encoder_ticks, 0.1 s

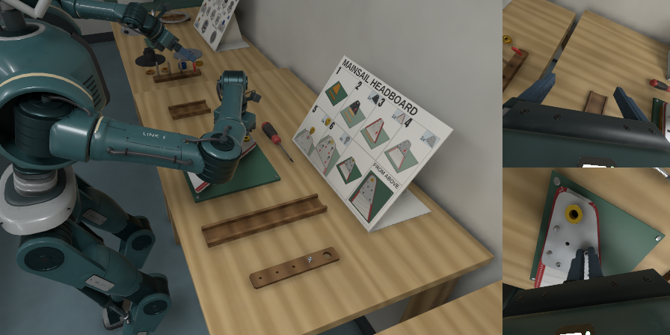R joints 71 20 -79 89 -107 93 29, 470 -46 891, -1 2 -100, 60 -80 -2, 9. L joints 62 89 -63 134 -129 65 62, 446 365 1030, 70 11 -71, 15 -99 0, 110. Torso joints 405. Base. Camera 168 -885 1541, 30 71 -63, 92 -39 0
2854,2275,1151,3055,826,3107,2379,9,2758,3066,1332,3572,580,2785,2756,110,405,0,0,2048

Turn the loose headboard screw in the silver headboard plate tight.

2833,2270,1180,3052,807,3127,2705,0,2758,3066,1332,3572,580,2785,2756,110,405,0,0,2048
